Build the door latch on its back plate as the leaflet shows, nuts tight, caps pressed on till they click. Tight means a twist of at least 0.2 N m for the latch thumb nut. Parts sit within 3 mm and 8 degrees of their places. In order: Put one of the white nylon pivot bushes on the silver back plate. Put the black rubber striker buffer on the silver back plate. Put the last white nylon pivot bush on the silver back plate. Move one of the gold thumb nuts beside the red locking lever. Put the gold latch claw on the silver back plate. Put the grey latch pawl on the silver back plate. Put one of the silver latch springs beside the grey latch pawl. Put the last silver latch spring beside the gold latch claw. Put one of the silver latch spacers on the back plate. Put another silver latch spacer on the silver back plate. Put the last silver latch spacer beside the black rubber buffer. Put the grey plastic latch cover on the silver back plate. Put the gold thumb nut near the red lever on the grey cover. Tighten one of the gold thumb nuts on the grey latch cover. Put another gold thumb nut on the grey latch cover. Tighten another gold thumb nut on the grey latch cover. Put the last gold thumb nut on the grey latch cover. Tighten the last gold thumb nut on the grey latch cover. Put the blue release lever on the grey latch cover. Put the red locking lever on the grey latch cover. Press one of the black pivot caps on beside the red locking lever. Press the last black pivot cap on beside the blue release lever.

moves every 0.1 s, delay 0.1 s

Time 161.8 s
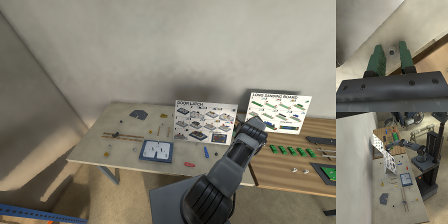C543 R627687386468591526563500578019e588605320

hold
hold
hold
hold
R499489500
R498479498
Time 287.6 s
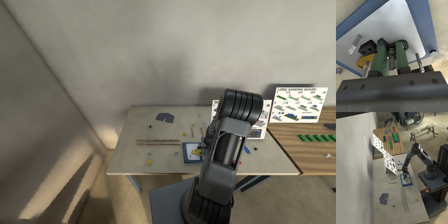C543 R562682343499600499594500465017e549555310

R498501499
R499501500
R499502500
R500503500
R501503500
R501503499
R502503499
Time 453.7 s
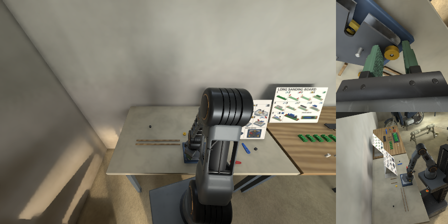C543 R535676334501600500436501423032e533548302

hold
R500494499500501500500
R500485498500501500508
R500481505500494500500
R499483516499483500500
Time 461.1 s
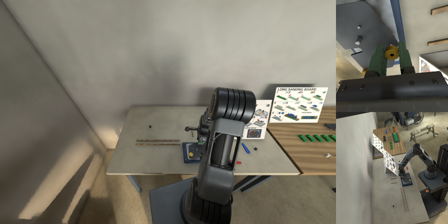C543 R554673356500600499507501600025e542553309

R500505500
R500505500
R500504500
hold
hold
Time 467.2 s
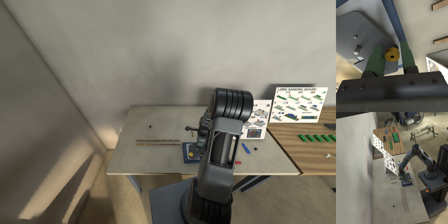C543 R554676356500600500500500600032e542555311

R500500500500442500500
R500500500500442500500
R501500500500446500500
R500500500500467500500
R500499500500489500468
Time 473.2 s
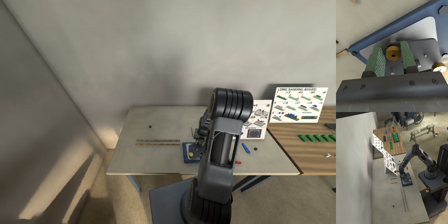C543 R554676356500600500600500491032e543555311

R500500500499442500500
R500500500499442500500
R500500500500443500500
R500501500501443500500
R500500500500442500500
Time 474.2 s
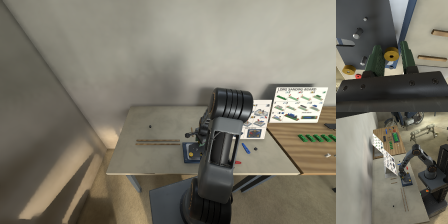C543 R554676356500600500448500585032e543555311

R500500501500446500500
R500500500500467500500
R500500500500489500468
R500500500500498500500
hold
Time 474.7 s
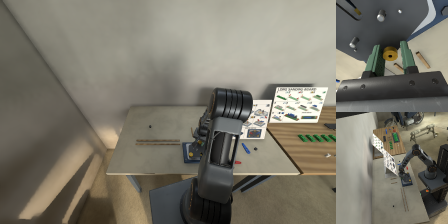C543 R553676356500600500412500548032e542555312

hold
hold
hold
R498499501500504500500
R498499501501525500500
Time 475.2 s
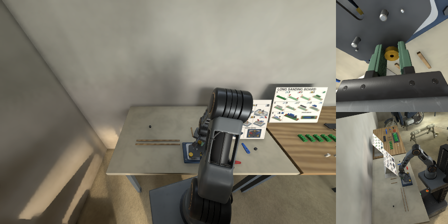C543 R554676356500600499413501550025e542555312

R498499501501547500500
R498499501500556500500
R498499501500558500500
R498499501500559500500
R498499501500559500500
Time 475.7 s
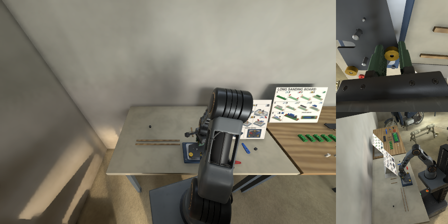C543 R554676356500600499495501600025e542555312

R498499501501559500500
R498499501501559500500
R498499501500559500500
R498499501500559500500
R498499501500558500500
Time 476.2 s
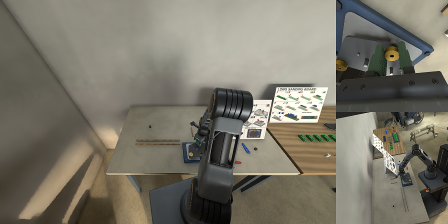C543 R554676356500600500587500549025e542555312

R498499501501559500500
R498499501501559500500
R498499501500559500500
R498499501500559500500
R498499501500559500500
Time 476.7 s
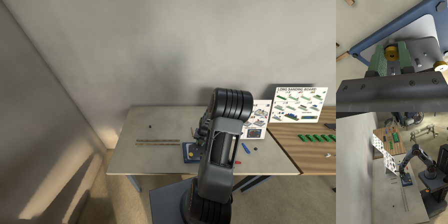C543 R554676356500600500582500443025e542555312

R497499501500558500500
R497499501500559500500
R498499501500559500500
R498499501500558500500
R498499501500559500500
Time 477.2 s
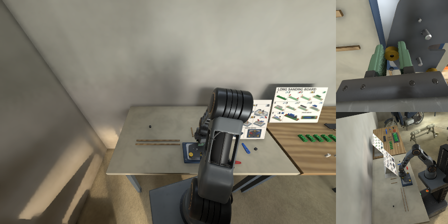C543 R554676356500600500487500401025e543555312

R498500501500559500500
R498500501500559500500
R498500501500559500500
R498500501500558500500
R499499501500554500514
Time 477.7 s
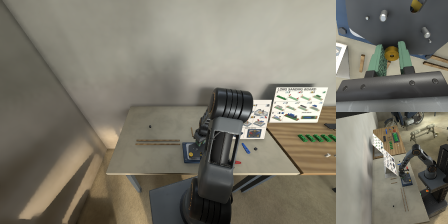C543 R554676356500600500405500468025e543555312

R499499501500535500507
hold
hold
hold
hold
R500500500500476500500
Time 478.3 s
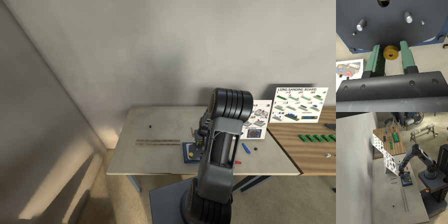C543 R554676356500600500400500498032e543555311

R500500500500451500500
R500500500500443500500
R500500500500442500500
R500500500500442500500
R499500500500442500500
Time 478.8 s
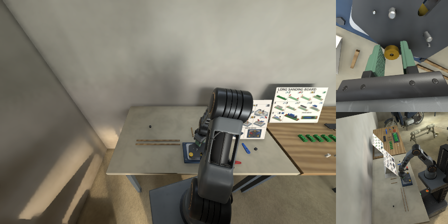C543 R554676356500600500441500419032e543555312

R499500500500442500500
R500500500500442500500
R500500500500442500500
R500500500500442500500
R500500500500442500500
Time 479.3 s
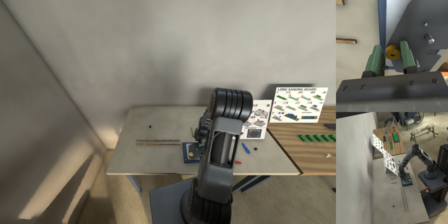C543 R553676356500600500546500411032e542555311

R500500500500442500500
R500500500500442500500
R500500500500442500500
R500500500499442500500
R499500500499443500500
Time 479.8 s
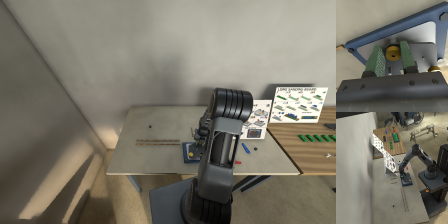C543 R553676356500600500600500502032e543555312

R499500500500442500500
R500499500500442500500
R501499500500442500500
R501500500500442500500
R500501500500443500500
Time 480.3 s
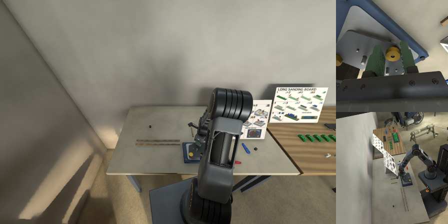C543 R553676356500600500543500590032e542555311

R500500500500442500500
R500500500500442500500
R501499500500442500500
R501500500500442500500
R501500500500446500500
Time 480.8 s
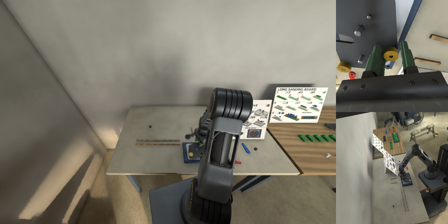C543 R554676356500600500439501579032e543555311

R500500500500467500500
R500500500500489500469
hold
R500500500500500500500
hold
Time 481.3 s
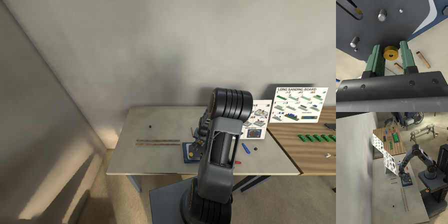C543 R554676356501600500412501548025e542555312

hold
hold
R499500501500504500500
R498500501500525500500
R498500501500547500500
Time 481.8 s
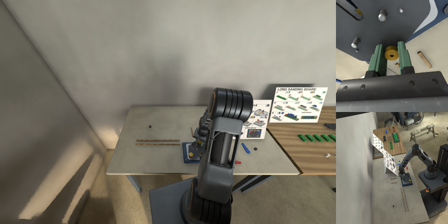C543 R554676356500600500421501561024e542555312

R498501501500557500500
R498501501500559500500
R498501501501559500500
R498500501501558500500
R498501501500559500500
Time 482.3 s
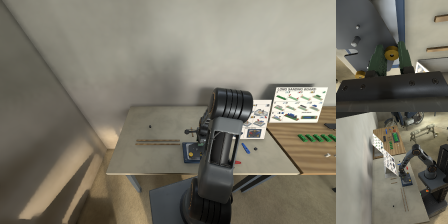C543 R554676356500600500517500599024e542555312

R498501501500559500500
R498500501500559500500
R498500501500559500500
R498500501501559500500
R498500501501559500500
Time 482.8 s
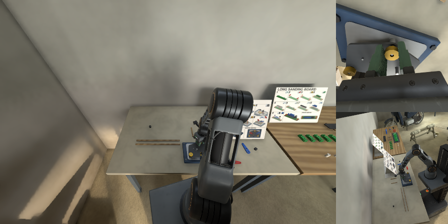C543 R554676356500600500596500528024e543555312

R498500501500559500500
R498500501500559500500
R498500501500559500500
R499500501500559500500
R499500501500559500500
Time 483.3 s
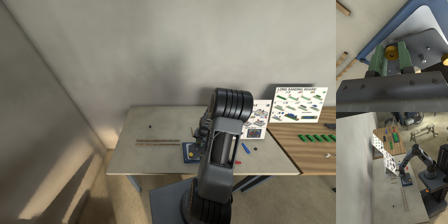C543 R554676356500600500568500427024e543555312

R498500501500559500500
R498500501500559500500
R498500501500559500500
R498500501500559500500
R498500501500559500500
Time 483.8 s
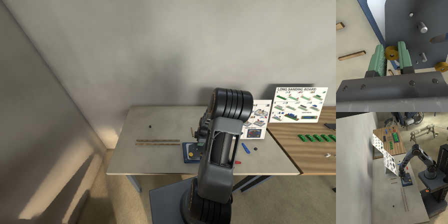C543 R554676356500600500465500406024e543555312

R498500501500559500500
R498500501500559500500
R498500501500558500500
R498500501500554500514
R498500501500534500508
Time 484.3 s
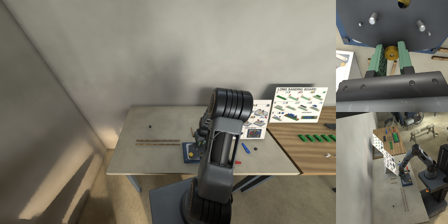C543 R554676356500600500401500486024e543555312

R498500501500513500500
hold
R500500500
hold
hold
